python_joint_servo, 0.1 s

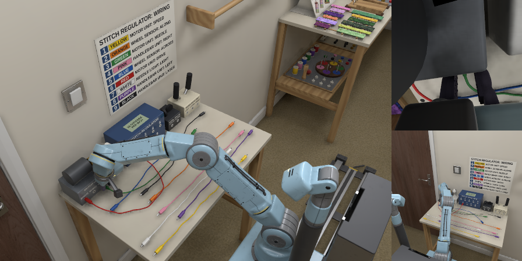R joints -14 40 23 66 -45 77 17, 652 266 881, 24 0 -97, -1 -100 0, 20. Torso joints 310. Base. Camera -134 749 1939, 44 -59 -67, -80 -59 -1
arm.servo_j([-0.247, 0.703, 0.399, 1.155, -0.792, 1.340, 0.301])
arm.gripper.move(0.020)
torso.move(0.310)
base.move(0.000, 0.000, 0.000)

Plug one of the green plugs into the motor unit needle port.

arm.servo_j([-0.251, 0.688, 0.397, 1.145, -0.794, 1.369, 0.286])
